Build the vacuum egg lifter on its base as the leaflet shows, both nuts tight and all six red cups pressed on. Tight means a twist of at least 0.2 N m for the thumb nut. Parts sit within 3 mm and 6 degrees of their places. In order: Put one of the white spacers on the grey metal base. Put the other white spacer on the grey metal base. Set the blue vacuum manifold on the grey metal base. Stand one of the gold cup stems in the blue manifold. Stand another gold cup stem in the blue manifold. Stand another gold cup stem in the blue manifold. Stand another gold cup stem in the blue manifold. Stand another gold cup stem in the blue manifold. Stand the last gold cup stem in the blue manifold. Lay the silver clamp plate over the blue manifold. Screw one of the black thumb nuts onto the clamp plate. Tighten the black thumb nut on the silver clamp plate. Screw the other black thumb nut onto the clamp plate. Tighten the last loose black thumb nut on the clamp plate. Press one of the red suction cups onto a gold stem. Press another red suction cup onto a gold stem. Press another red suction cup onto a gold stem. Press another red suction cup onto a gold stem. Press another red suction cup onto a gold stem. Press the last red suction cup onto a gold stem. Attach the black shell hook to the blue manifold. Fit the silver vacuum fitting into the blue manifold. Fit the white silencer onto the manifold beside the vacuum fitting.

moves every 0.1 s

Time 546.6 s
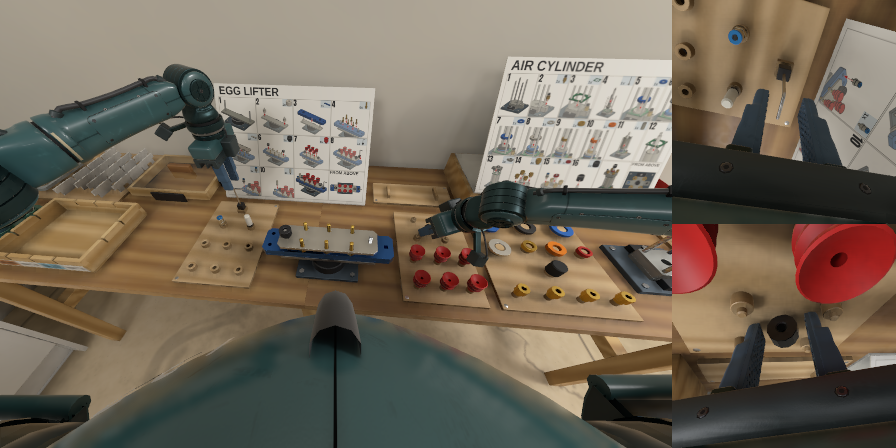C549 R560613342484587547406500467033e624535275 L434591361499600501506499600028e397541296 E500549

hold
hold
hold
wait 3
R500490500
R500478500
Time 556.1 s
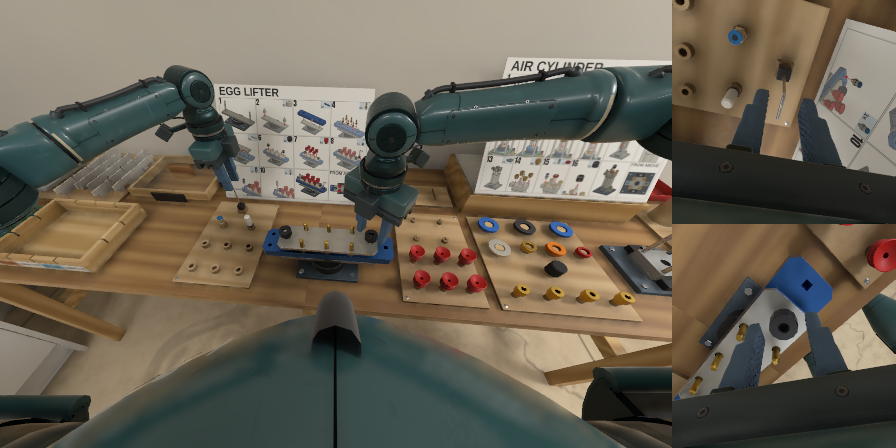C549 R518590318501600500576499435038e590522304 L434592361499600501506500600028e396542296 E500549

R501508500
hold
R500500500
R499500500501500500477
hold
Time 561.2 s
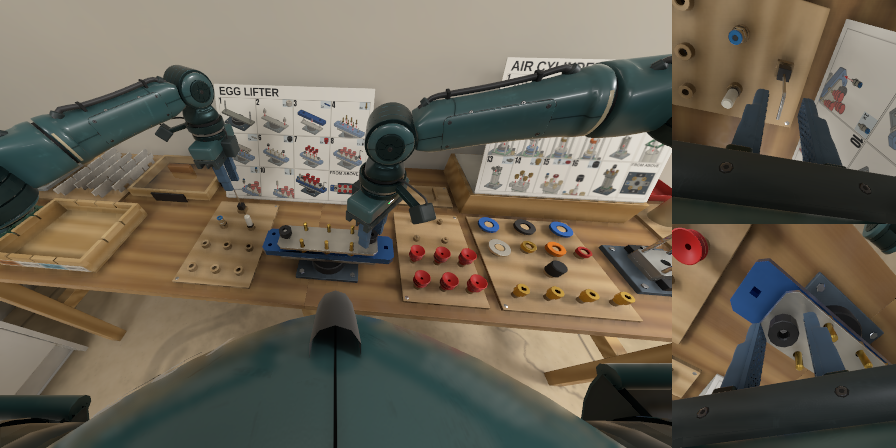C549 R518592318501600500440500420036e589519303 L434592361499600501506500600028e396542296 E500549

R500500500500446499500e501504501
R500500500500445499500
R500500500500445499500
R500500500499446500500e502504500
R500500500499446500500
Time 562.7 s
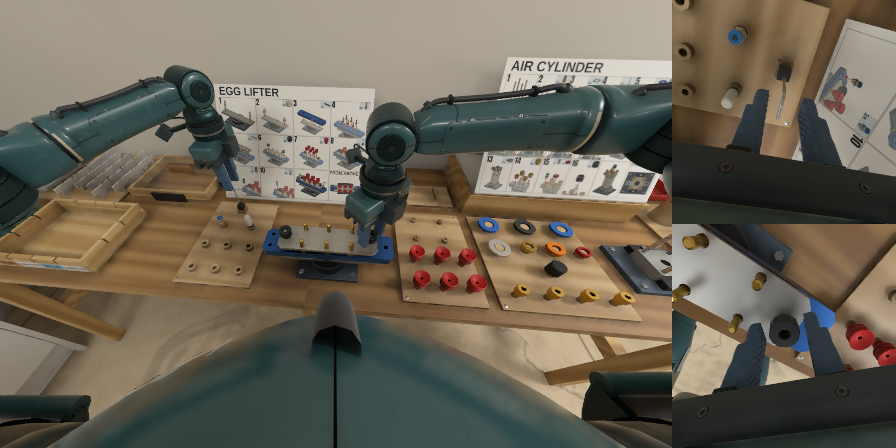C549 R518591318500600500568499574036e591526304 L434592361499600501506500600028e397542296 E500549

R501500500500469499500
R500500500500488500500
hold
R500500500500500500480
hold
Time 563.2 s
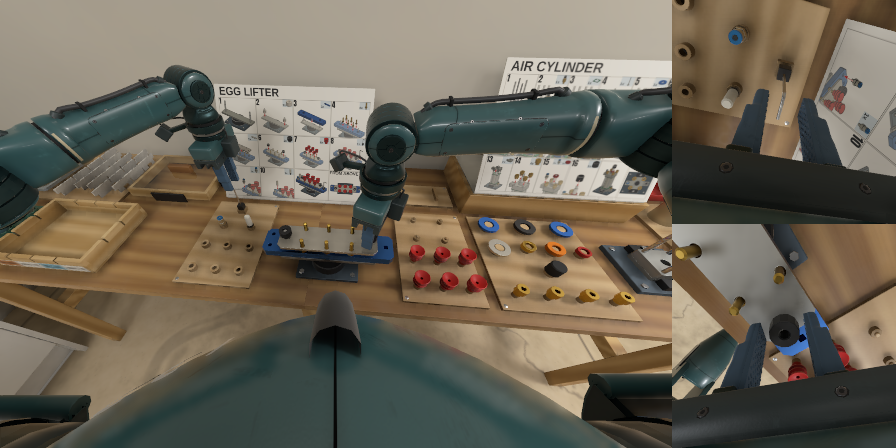C549 R518592318501600501545499589032e591527304 L434592361499600501506500600028e396542296 E500549

hold
hold
R500500500500504500500
R500500500500523500500e499497500
R500500500500543501500
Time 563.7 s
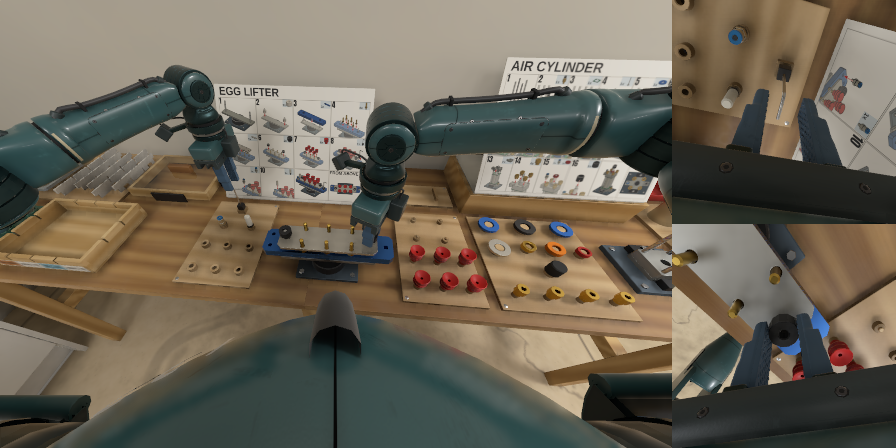C549 R518592318501600500557499582024e591527304 L434592361499600501506500600028e396542296 E500549

R500500500500553501500e499494499
R500500500500555500500
R500500500500555500500
R500500500500555501500e500495499
R500500500500555500500
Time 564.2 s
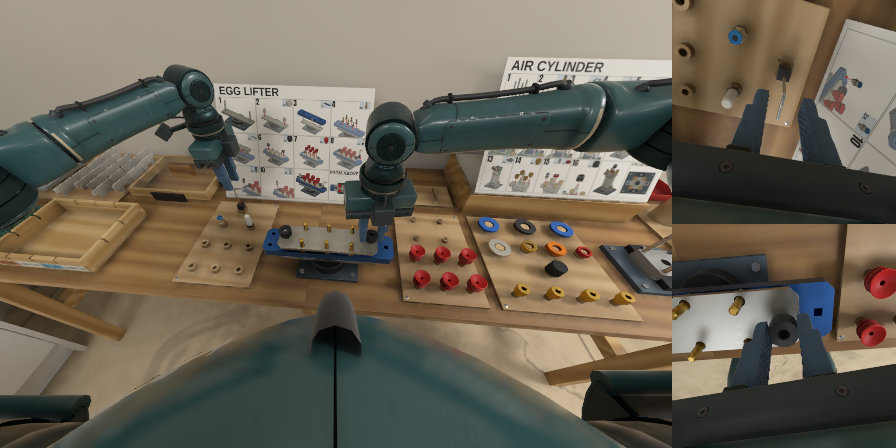C549 R518591318501600500600499496024e591524304 L434592361499600501506500600028e396541296 E500549

R500500500501555500500
R500500500501555500500e500494499
R500500500500555500500
R500500500500555500500
R500500500501555500500e500494499
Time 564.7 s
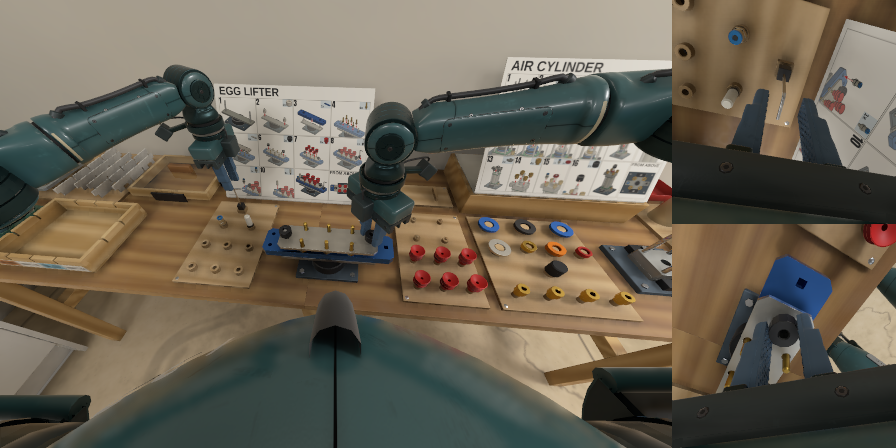C549 R518591318501600500549499413024e590522304 L434592361499600501506500600028e396541296 E500549

R500500500501555501500
R500500500501555501500e498494499
R500500500501555500500
R500500500500555500500e498492499
R500500500501554500500
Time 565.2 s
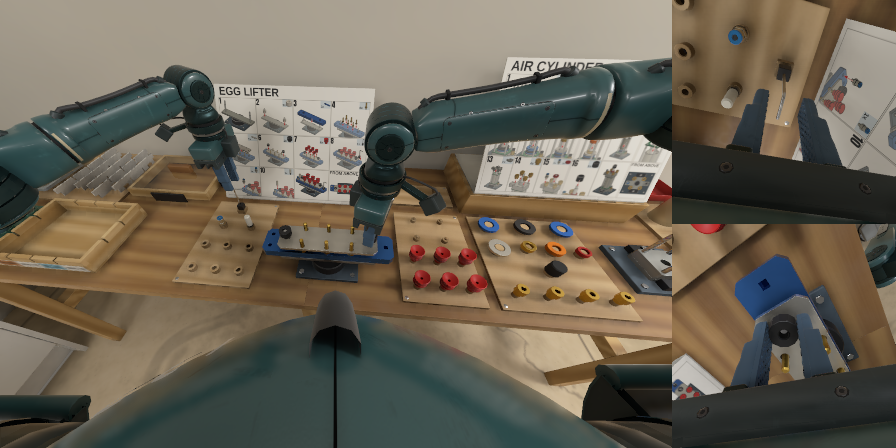C549 R518592318501600500451500413024e589519303 L434592361499600500506500600028e396542296 E500549

R500500500501555500500
R500500500500555500500e497493499
R500500500500555500500
R500500500501554501500
R500500500501555501500e498491498
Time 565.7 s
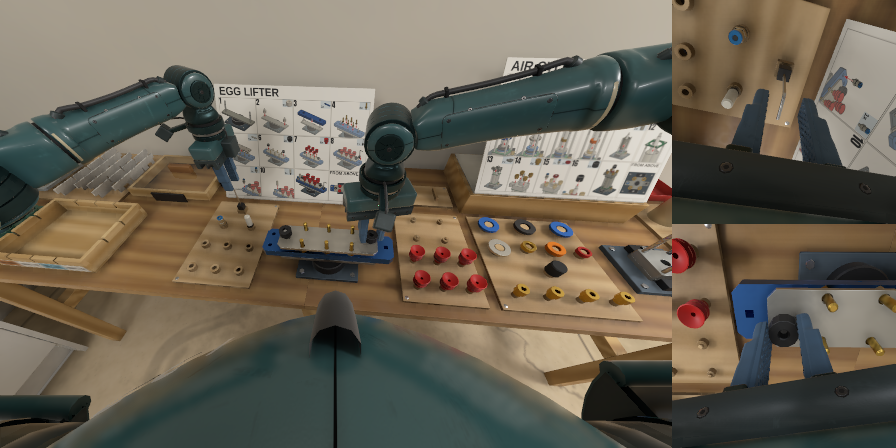C549 R518592318501600500400501495024e588516303 L434592361499600500506500600028e396542296 E500549

R500500499500556500500
R500500499500556501500
R500500500500555501500e497490497
R500500500500555500500
R499500500501555500500
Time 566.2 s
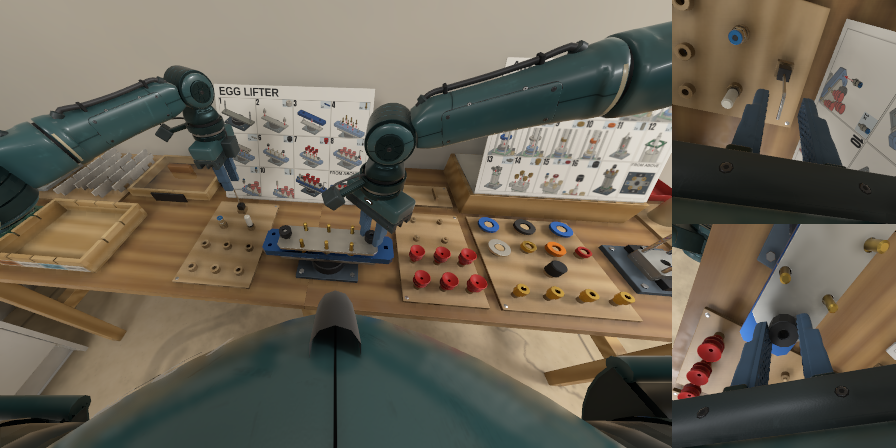C549 R518592318501600500445501583024e586510302 L434592361499600501506500600028e397542296 E500549

R499500500501551500500
R499500500501532501500
hold
R500500500500502500500
R499500500500500500500
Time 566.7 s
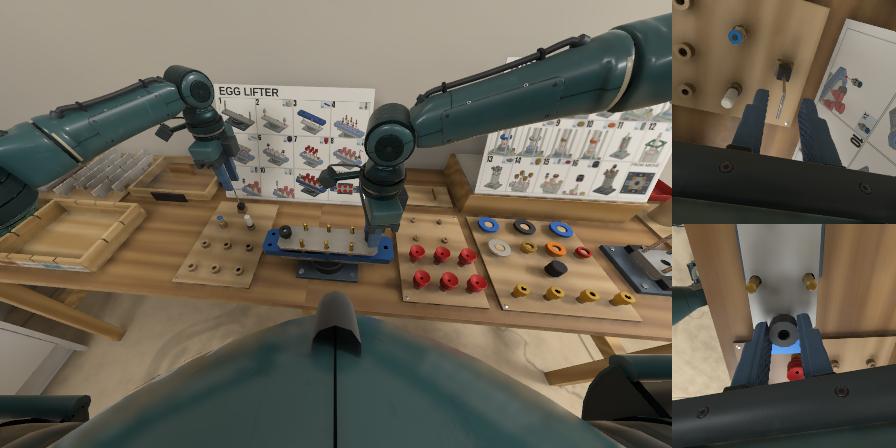C549 R518592318501600500491500600024e585509301 L434592361499600501506500600028e396542296 E500549

hold
R499500500500499500512
hold
R500500500
hold
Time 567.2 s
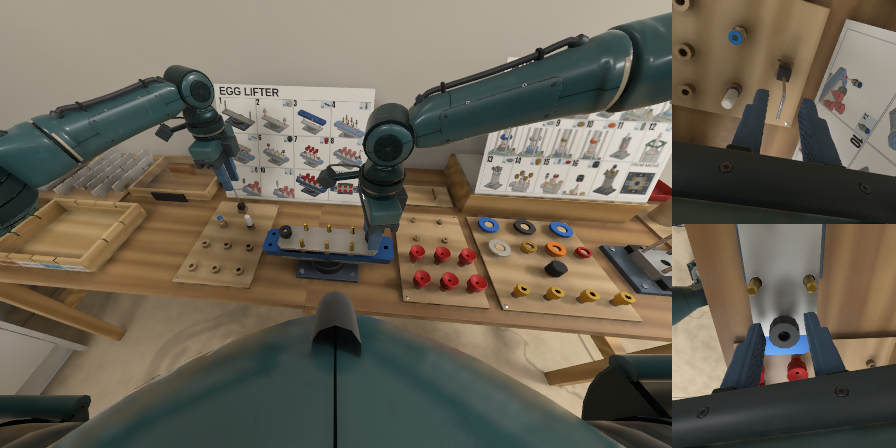C549 R518592318501600500490500600036e585509301 L434592361499600501506500600028e397542296 E500549

R501500500500496500500
R500500500500477500500e501501500
R500500500500457500500
R500500500500447500500
R500500500500445500500e504509502
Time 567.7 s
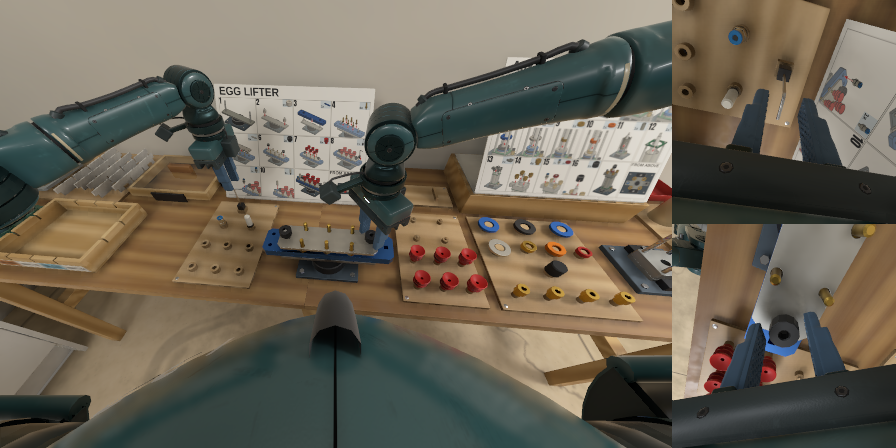C549 R518592318501600500442500581036e587511302 L434592361499600501506500600028e396542296 E500549

R500500500500445499500
R500500500500445499500
R500500500499445500500e503507501
R500500500499445500500
R500500500500445500500
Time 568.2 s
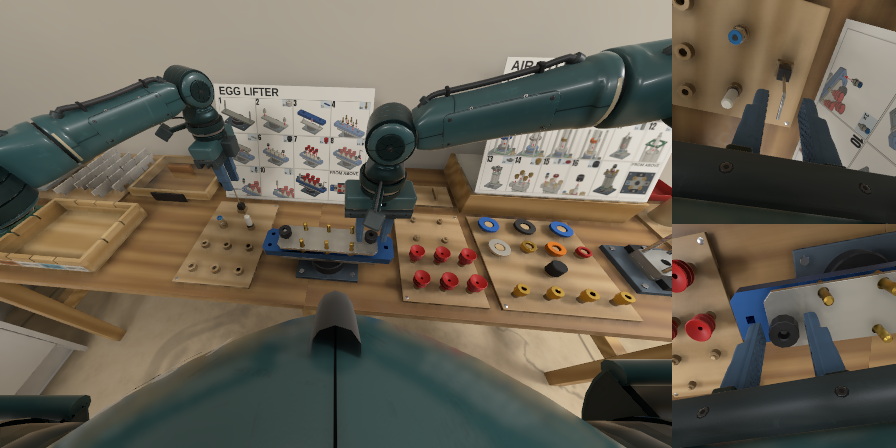C549 R518592318500600500400500492036e588515303 L434592361499600501506500600028e396542296 E500549

R500500500500445499500e501507502
R500500500500445499500
R499500500500445500500e501505501
R500501500500445500500
R500500500500445499500
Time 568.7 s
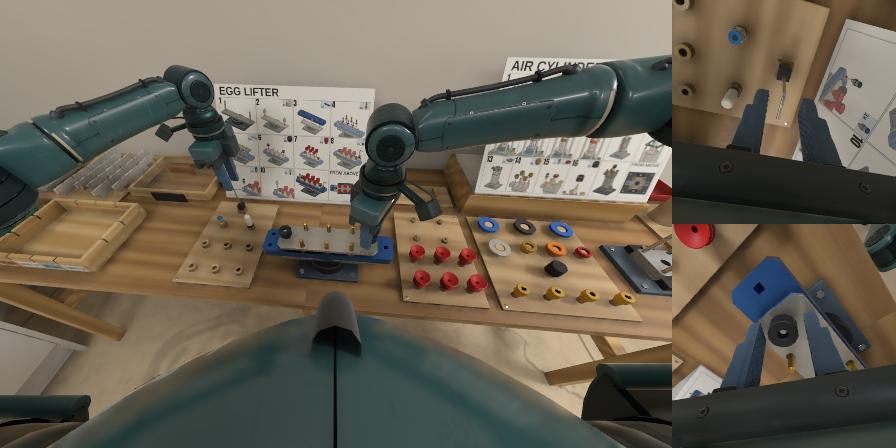C549 R518592318500600500455500411036e589519303 L434592361499600501506500600028e396542296 E500549

R500500500500445499500e501505501
R501500500499445499500
R500500500499445500500
R500500500500445500500e502503500
R500500500500445500500
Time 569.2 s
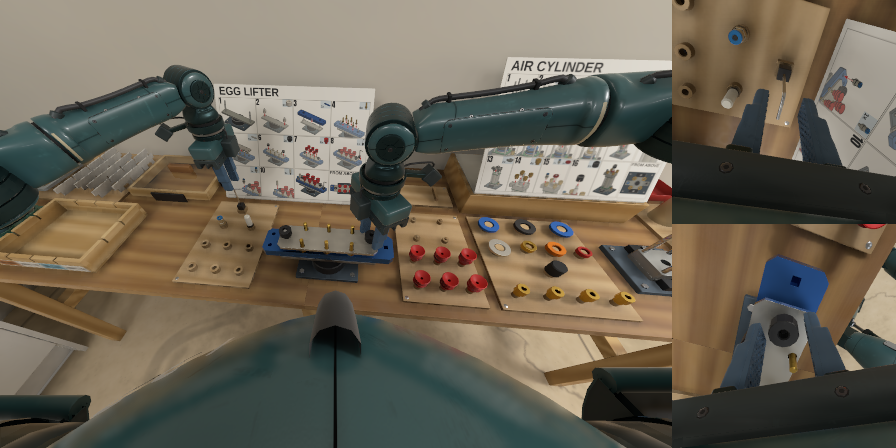C549 R518592318500600500553500415036e590522304 L434592361499600501506500600028e396542296 E500549

R500500500500445499500
R500501500500444499500e501505501
R500500500500445500500
R500500500499445500500
R500500500499445500500e501503500
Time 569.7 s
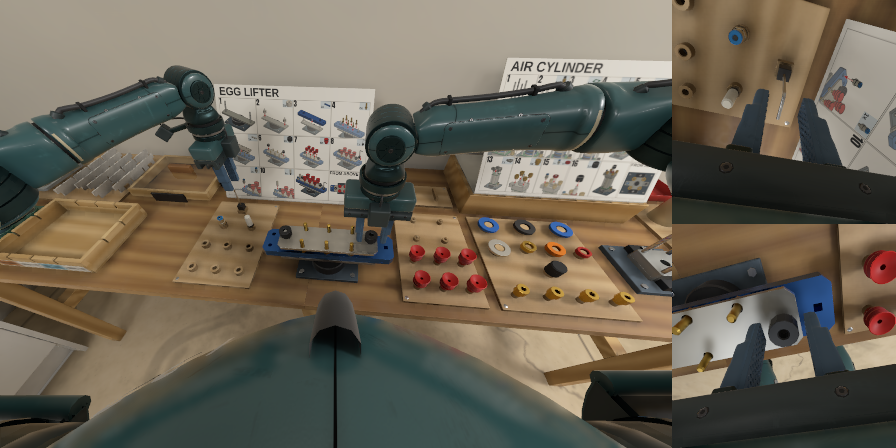C549 R518592318501600500600499502036e591526304 L434592361499600501506499600028e396542296 E500549

R500500500500446500500
R500500500500445500500
R500500500500445500500e501502500
R500500501500448500500
R500500500500468500500
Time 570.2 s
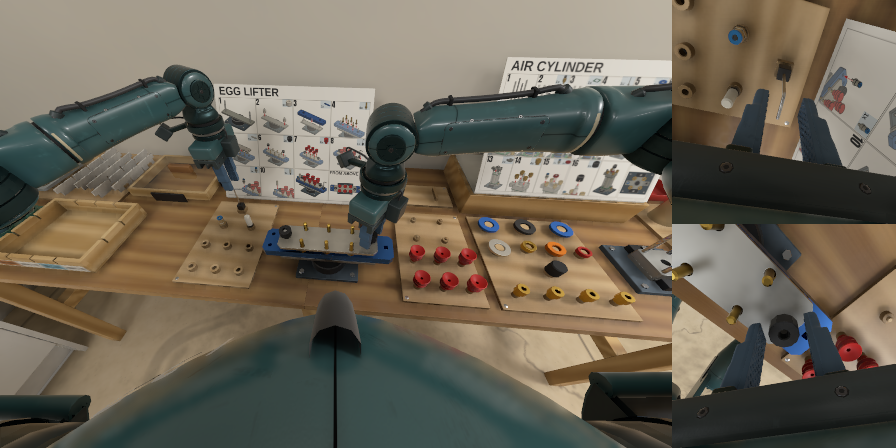C549 R518592318500600500553500585036e591527304 L434592361499600501506499600028e396541296 E500549

R500500500500488500500
hold
R500500500500500500479
hold
hold
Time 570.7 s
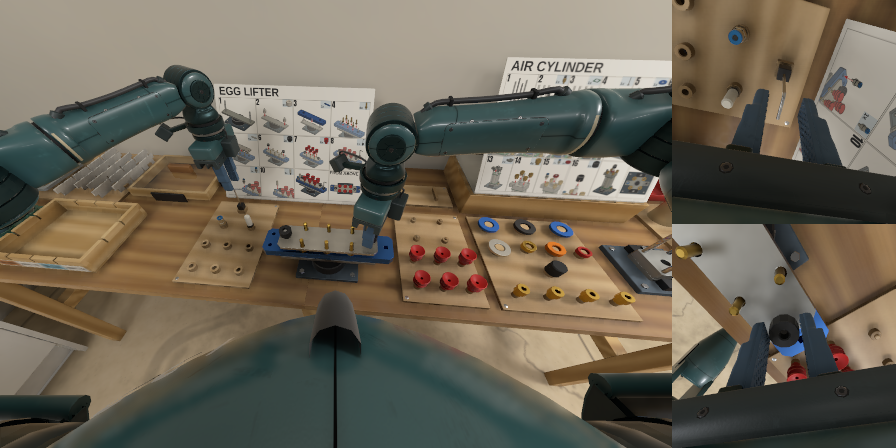C549 R518592318500600500543500590025e591527304 L434592361499600501506500600028e396542296 E500549

hold
R500500500500504500500
R500500500500523500500
R500500500500543500500e499496500
R500500500500553500500
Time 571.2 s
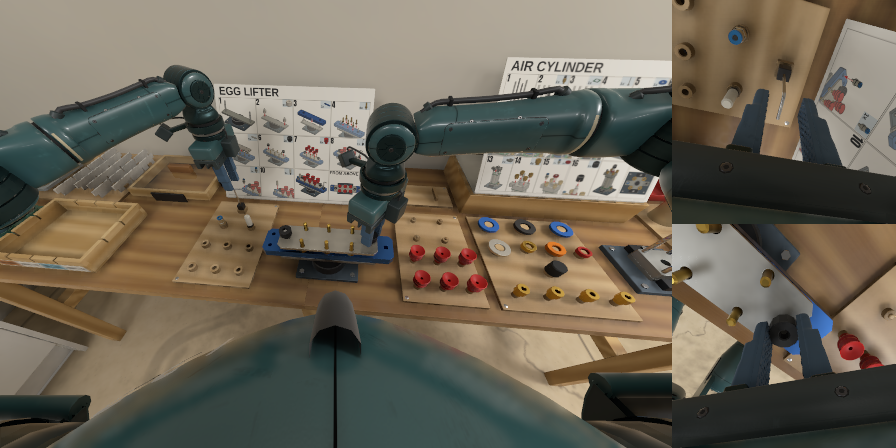C549 R518592318500600500570500571023e591527304 L434592361499600501506500600028e396542296 E500549

R500500500501555500500
R500500500501555500500e500494499
R500500500500556500500
R500500500500555500500
R500500500501555500500e498496500
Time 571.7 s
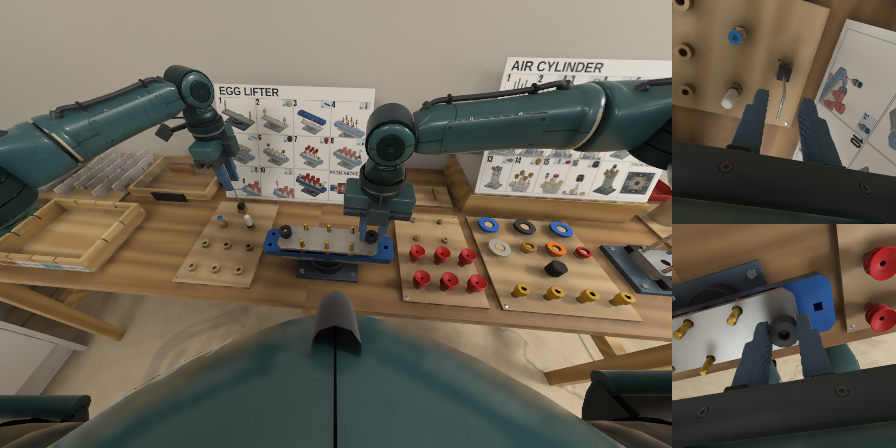C549 R518592318501600500597499477023e591525304 L434592361499600501506500600028e396542296 E500549

R500500500501555500500
R500500500500555500500e499493499
R500500500500555501500
R500500500501555501500
R500500500500556501500e499494499
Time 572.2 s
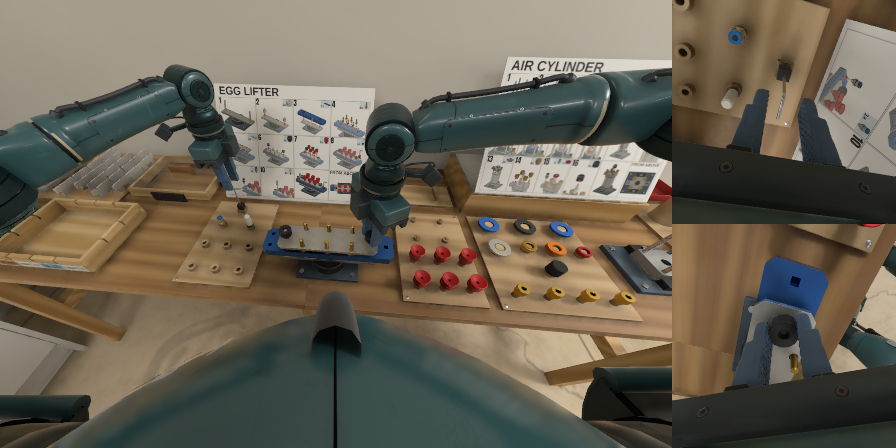C549 R518592318501600500532500405023e590522304 L434592361499600501506500600028e397541296 E500549

R500500500501555501500
R500500500501555500500
R500500500501555500500e498493499
R500500500501555501500
R500500500501555501500
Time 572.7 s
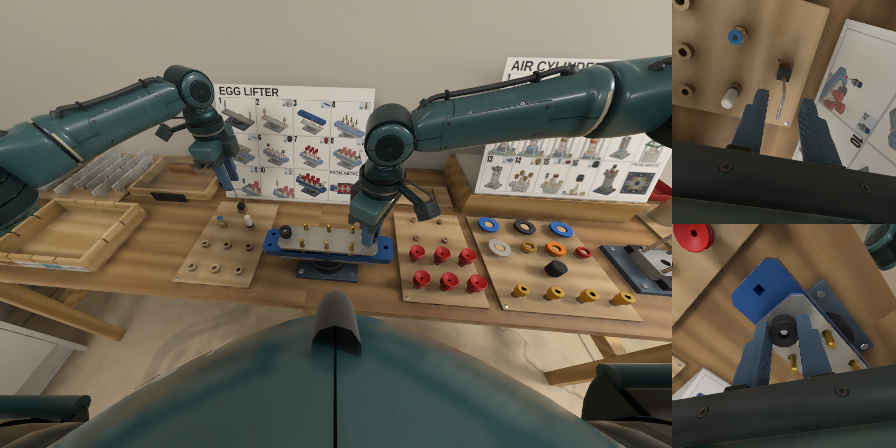C549 R518592318501600500435500424023e589519303 L434592361499600501506500600028e397542296 E500549

R500500500501555500500e498492499
R500500500501555500500
R500500500501555500500e497490498
R500500500501555500500
R500500500501556500500
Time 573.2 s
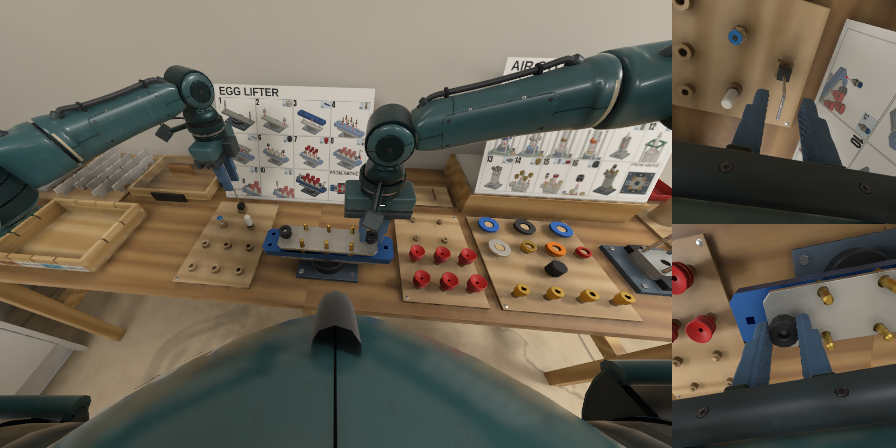C549 R518592318501600500401501514023e588515303 L434592361499600500506500600028e397542296 E500549

R500500500501556500500e497490498
R500500500501556500500
R500500500501555500500
R500500500500554501500e496491498
R500500500501552501500
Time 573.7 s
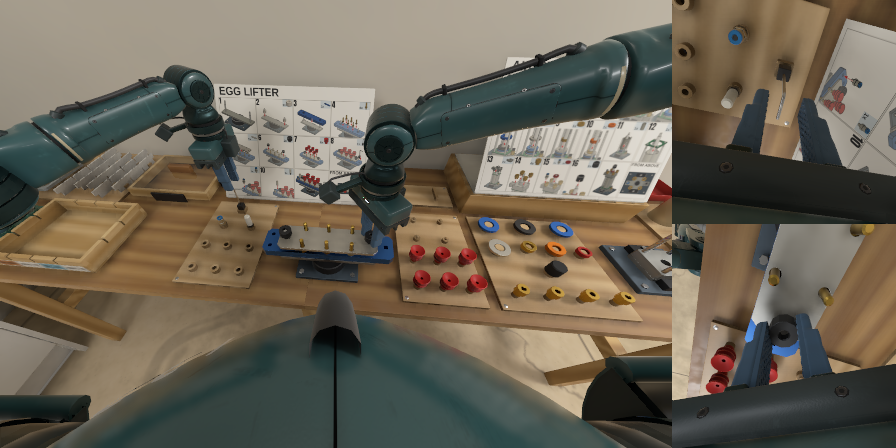C549 R518592318501600500461501592023e586511302 L434592361499600501506500600028e396542296 E500549

R500500500501532500500
R500500500500512500500
hold
hold
R500500500500500500513
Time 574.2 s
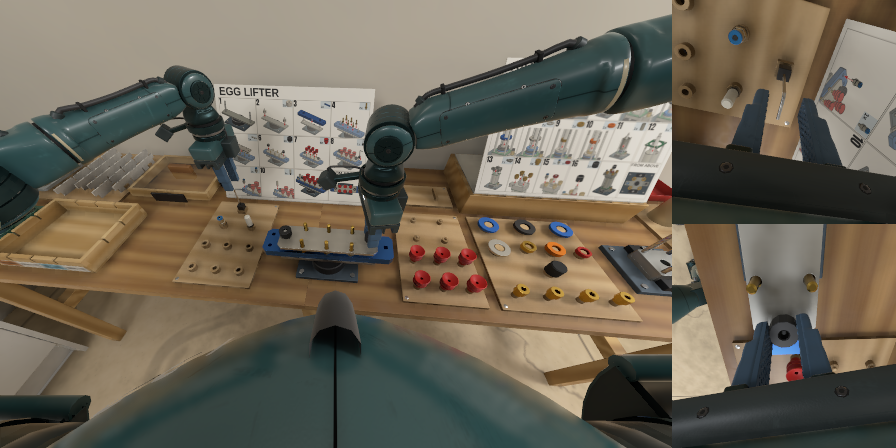C549 R518592318501600500489500599023e585509301 L434592361499600501506500600028e396542296 E500549

hold
hold
hold
R500500500500487500500
R500500500500466500500
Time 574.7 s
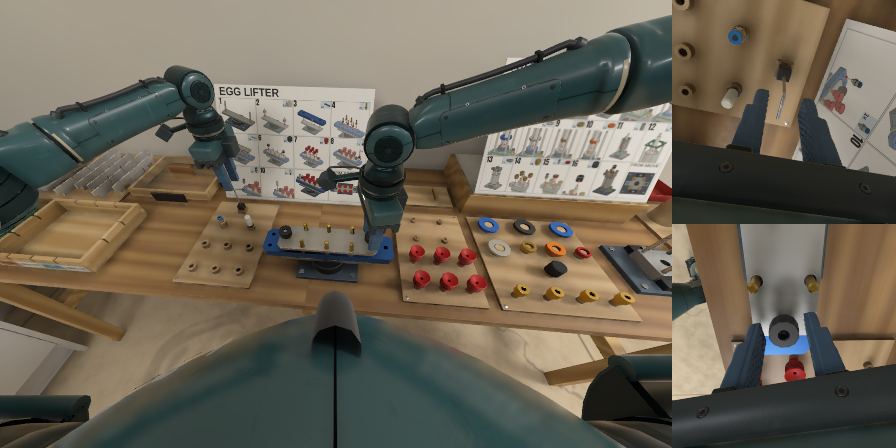C549 R518592318501600500482500598036e585510302 L434592361499600501506500600028e396542296 E500549

R500500500500451500500e504507501
R500500500500445500500
R500500500500445500500
R500500500500446500500e503506501
R500500500500445499500
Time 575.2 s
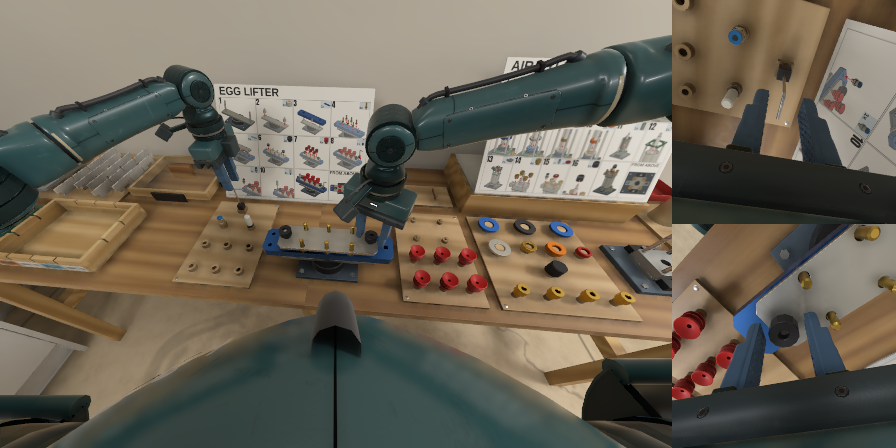C549 R518592318500600500409500541036e588514302 L434592361499600501506500600028e396542296 E500549

R500500500500445499500
R500500500499445499500
R500500500499445500500e502506501
R500500500500445500500
R500500500500445500500
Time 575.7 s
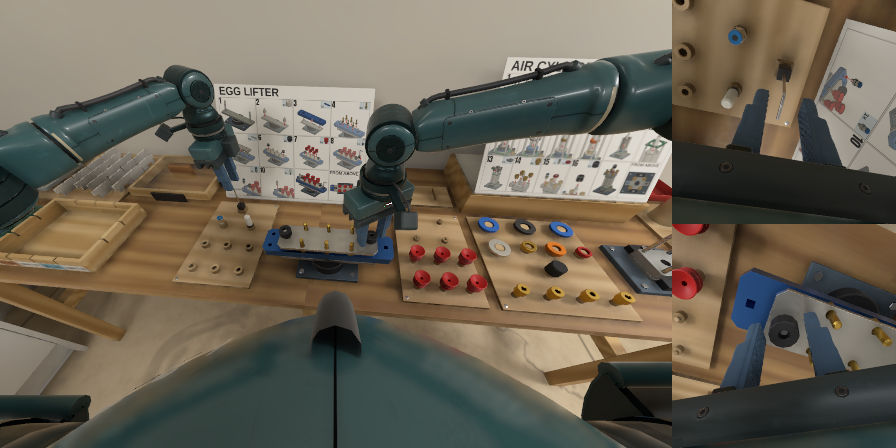C549 R518592318500600500417500444036e589518303 L434592361499600501506500600028e397542296 E500549

R500500500500445499500e502505501
R500500501500444499500
R500500500500445500500
R500501500500446500500e503505500
R500500500500445499500
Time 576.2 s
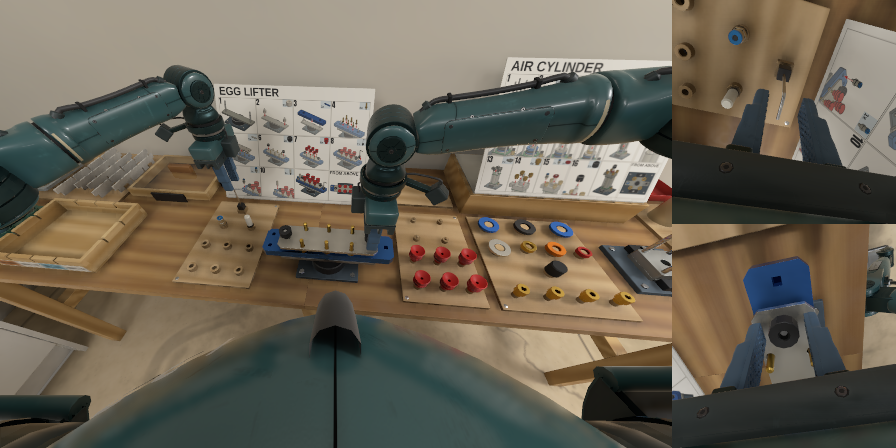C549 R518592318500600500505500400036e590521303 L434592361499600501506500600028e396542296 E500549

R500500500500445499500
R500500500499445499500e501505501
R500500500499446500500
R499500500500444500500e502502500
R500500500500445500500
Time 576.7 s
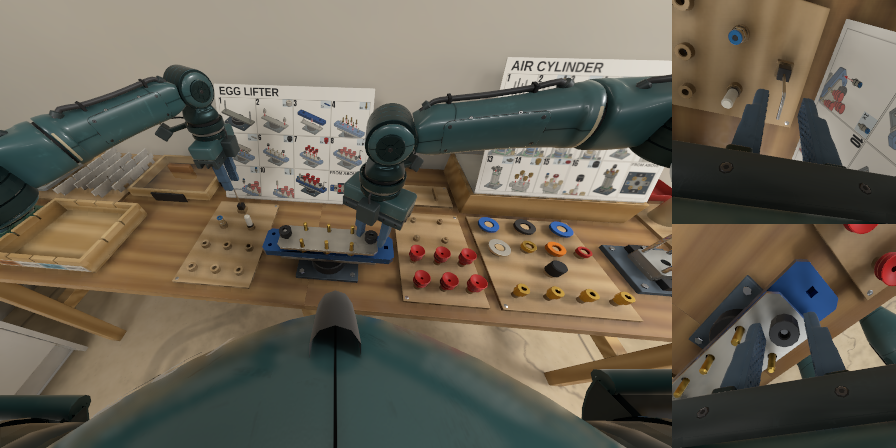C549 R518592318500600500588500452036e590524304 L434592361499600501506500600028e396542296 E500549

R500500500500445499500
R500501500500445500500e502504500
R500500500500445500500
R500500500500445500500
R500500500500444499500
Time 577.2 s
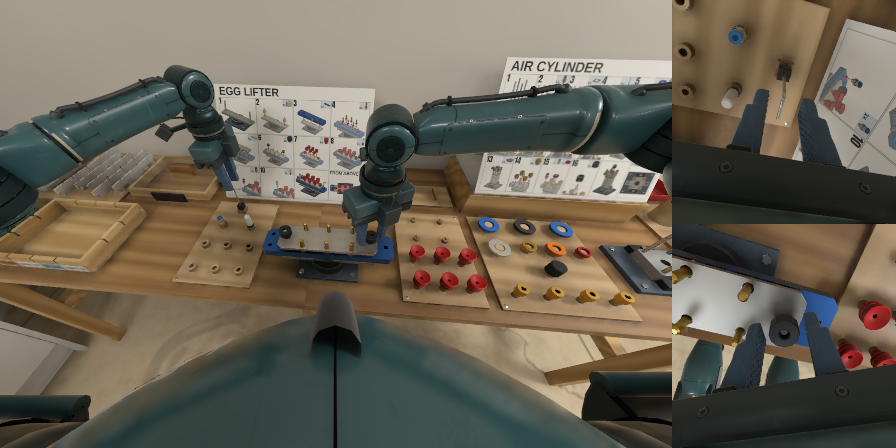C549 R518592318500600500587500550036e591526304 L434592361499600501506500600028e396542296 E500549

R500500500500445499500e501501500
R500500500500458500500
R500500500499479500500
hold
R500500500500499500500
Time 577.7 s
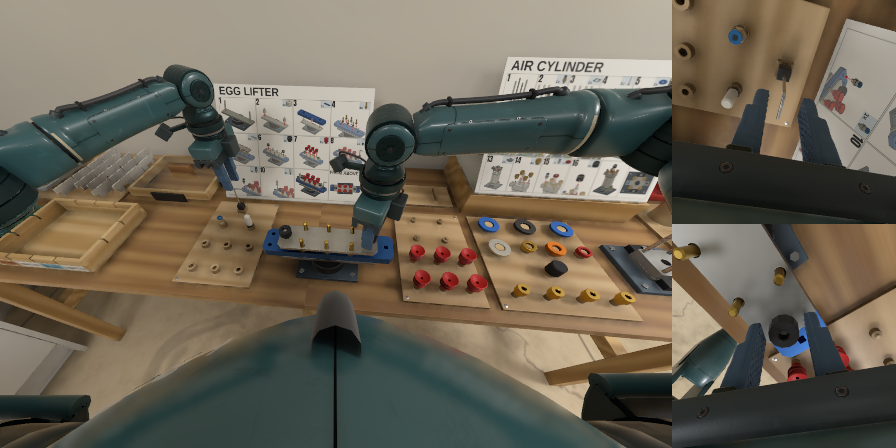C549 R518592318501600500544500590036e591527304 L434592361499600501506500600028e396541296 E500549

R500500500500500500479
hold
hold
hold
hold
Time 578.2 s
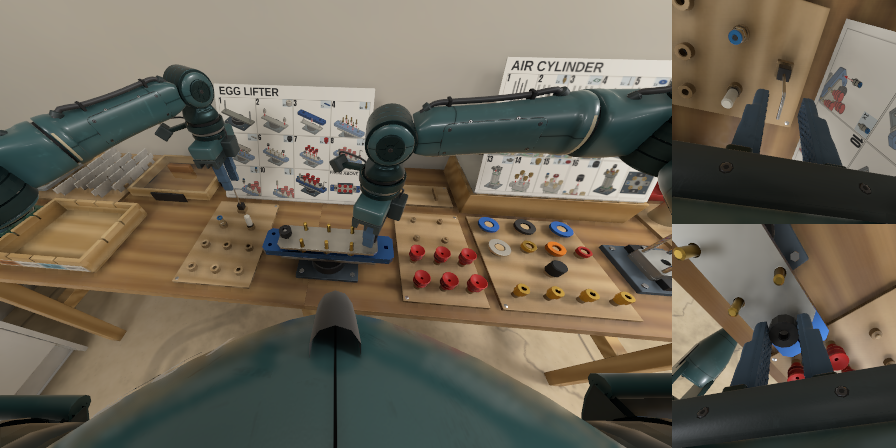C549 R518592318501600500544500590025e591527304 L434592361499600501506499600028e396541296 E500549

hold
R500500500501512500500
R500500500501534500500
R500500500501550500500e498495500
R500500500501555500500
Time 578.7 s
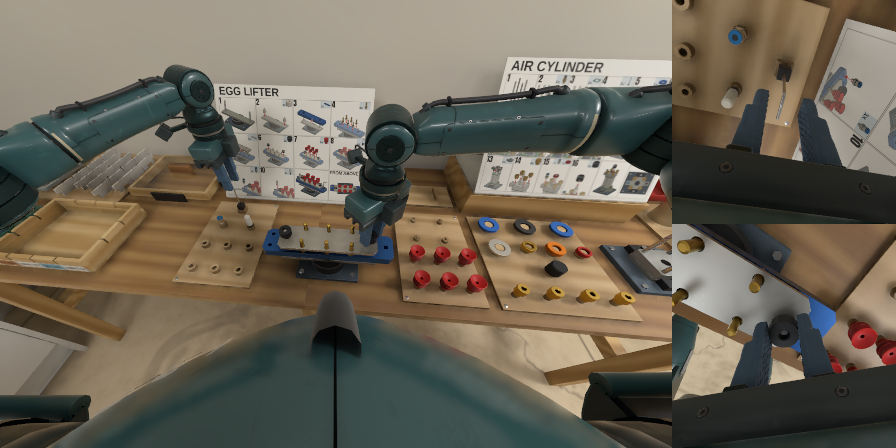C549 R518592318501600500583500556025e591527304 L434592361499600501506500600028e396542296 E500549

R500500500501555500500
R500500500501555500500e500494499
R500500500501555500500
R500500500501556500500
R500500500500555500500e498495500
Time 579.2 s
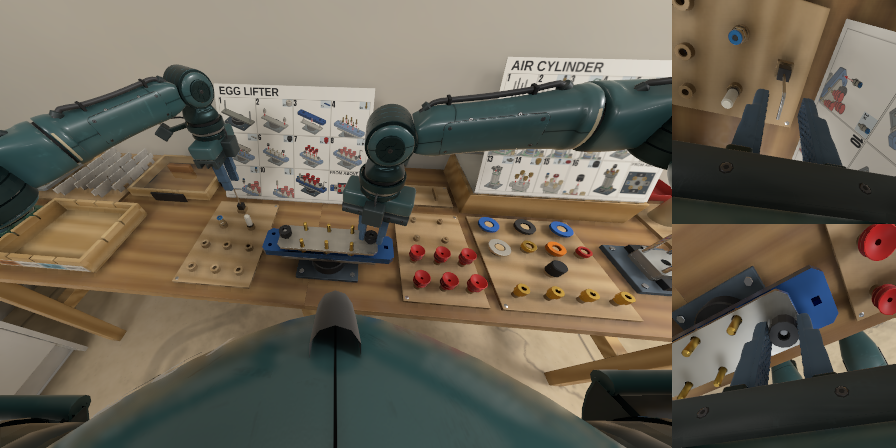C549 R518592318501600500595499467025e590525304 L434592361499600501506500600028e396541296 E500549

R500500500500555500500
R500500500500555501500
R500500500501555501500e499494499
R500500500501556500500
R500500500501555500500
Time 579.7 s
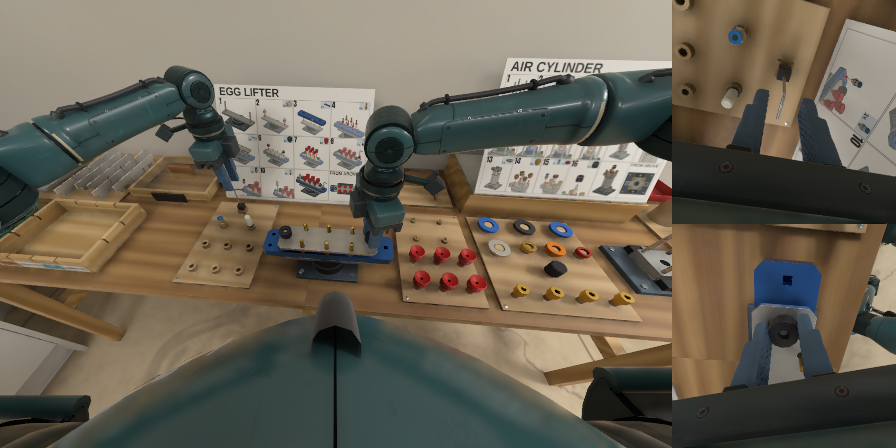C549 R518592318501600500511500401025e590522304 L434592361499600501506500600028e397542296 E500549

R500500500500555501500e498495499
R500500500501555501500
R500500500501555501500
R500500500501555500500e498493499
R500500500501555500500
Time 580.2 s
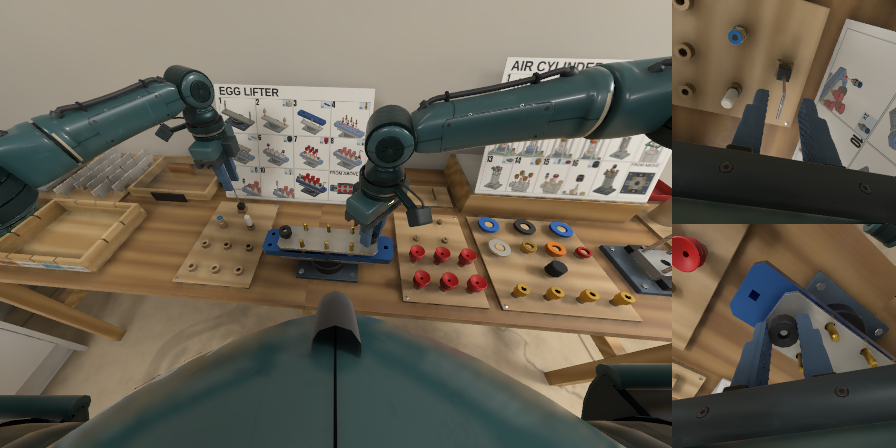C549 R518592318501600500421501438024e589519303 L434592361499600501506500600028e396542296 E500549

R500500500500556500500e497492499
R500500500500555500500
R500500500501555500500
R500500500501555500500e497491498
R500500500501555500500
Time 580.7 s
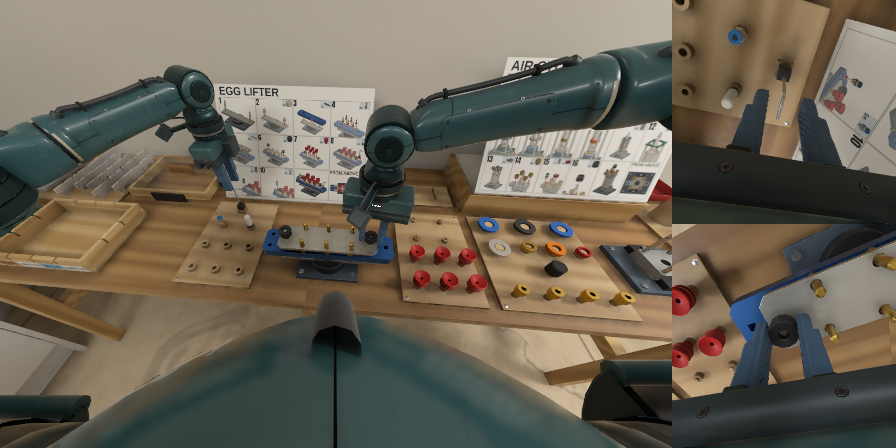C549 R518592318501600500406501535024e588515303 L434592361499600501506500600028e396541296 E500549

R500500500500555501500
R500500500500555501500e497491498
R500500500501555500500
R500500500501556500500
R500500500501543501500
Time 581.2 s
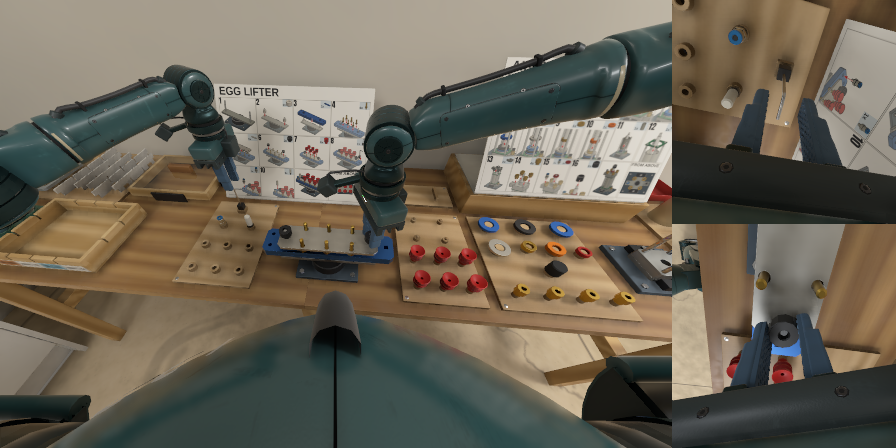C549 R518592318501600500479500598024e586511302 L434592361499600501506500600028e397542296 E500549

R500500500501521501500
R500500500500506500500
hold
hold
R500500500500500500512
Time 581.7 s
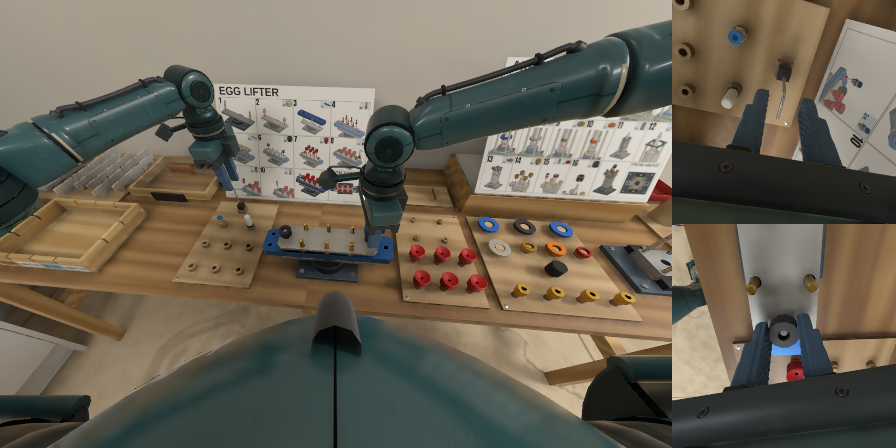C549 R518592318501600500490500599026e586510302 L434592361499600501506500600028e396542296 E500549

hold
hold
hold
R500500500500488500500e499498500
R500500500500466500500
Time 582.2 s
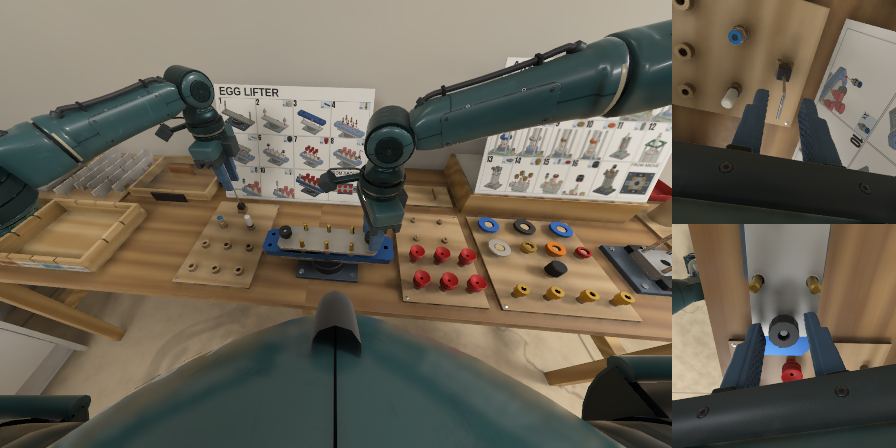C549 R518593318501600500477500597036e586510302 L434592361499600501506500600028e397542296 E500549

R500500500500451500500
R500500500500446500500
R500500500500446499500e503506501
R500500500500445499500
R500500500499446499500
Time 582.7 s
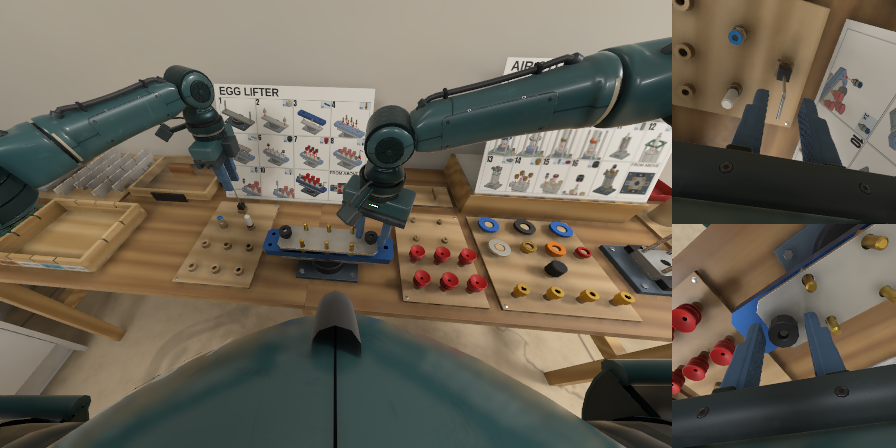C549 R518592318501600500406501533036e588514303 L434592361499600501506500600028e397542296 E500549

R500500500499446500500e503507501
R500500500500445500500
R500500500500446500500
R500500500500445499500e502505501
R500500500500446499500
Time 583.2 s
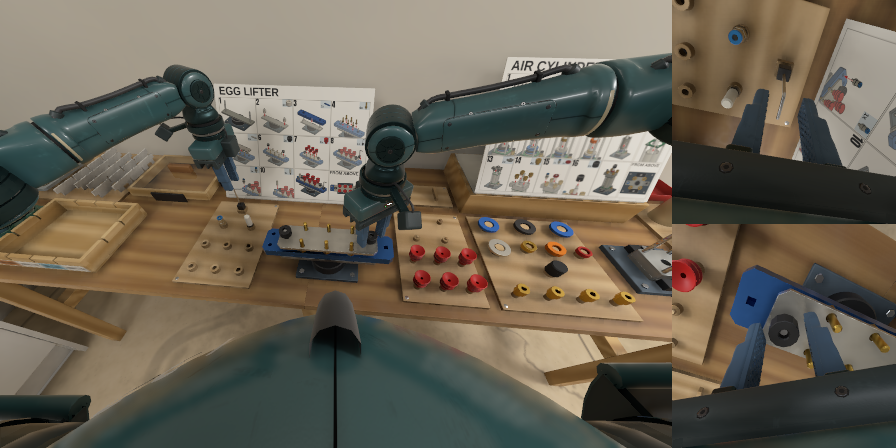C549 R518592318501600501422501438036e589518303 L434592361499600501506500600028e396542296 E500549

R500500500500446499500
R500501500499446500500e501505501
R500500500499446500500
R500500500500445499500
R500500500500445499500
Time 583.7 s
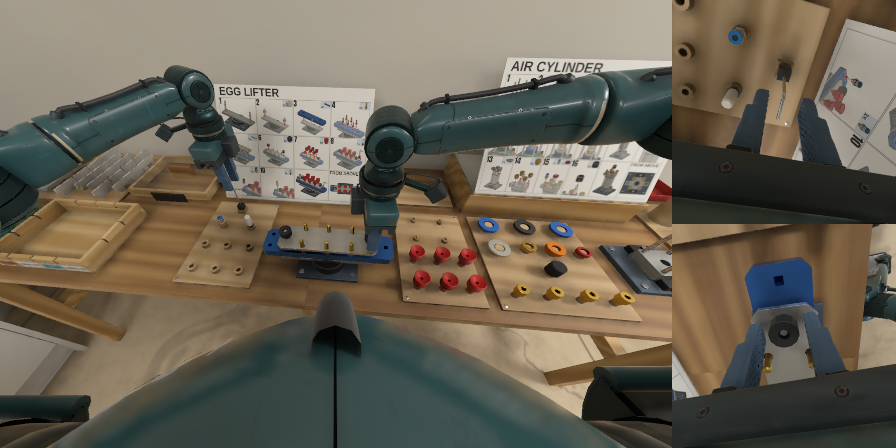C549 R518592318501600500511500401036e590522304 L434592361499600501506500600028e396542296 E500549

R500500500500445500500e502504500
R501500500500446500500
R500500500500446500500
R500500500500446499500e499503501
R500500500500446499500
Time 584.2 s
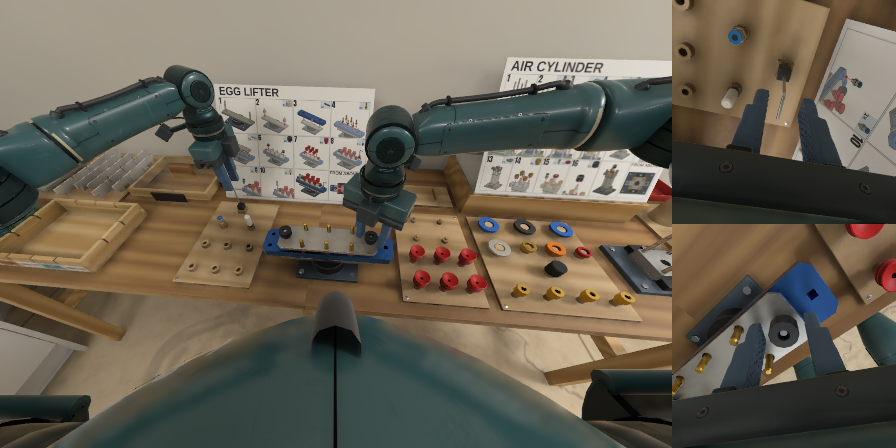C549 R518592318501600501590499456036e590524304 L434592361499600501506500600028e396542296 E500549

R500500500499446500500
R500501500499446500500e501504500
R500500501500445500500
R500500500500445500500
R500500500500458500500
